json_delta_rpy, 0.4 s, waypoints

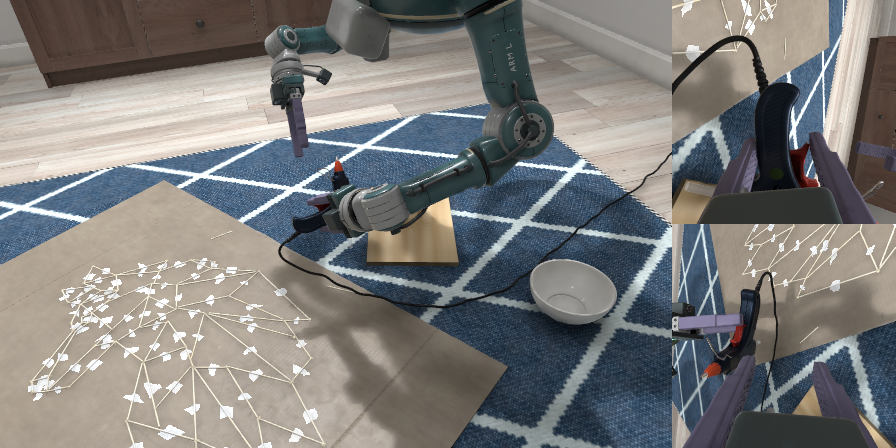R 257 -23 272, 3 71 -70, 13 -70 -70, 50. L 256 136 210, 31 -79 -53, 28 -45 85, 44. Camera 368 902 766, -14 -79 -60, -97 23 -7

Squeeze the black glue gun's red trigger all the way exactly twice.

{"right": {"position": {"x": 4.4, "y": -12.0, "z": 20.0}, "rotation": {"roll": 11.4, "pitch": -1.2, "yaw": 1.2}}, "left": {"position": {"x": -6.7, "y": -55.0, "z": 43.1}, "rotation": {"roll": -17.6, "pitch": -2.7, "yaw": -1.5}, "grip": 0.42}}
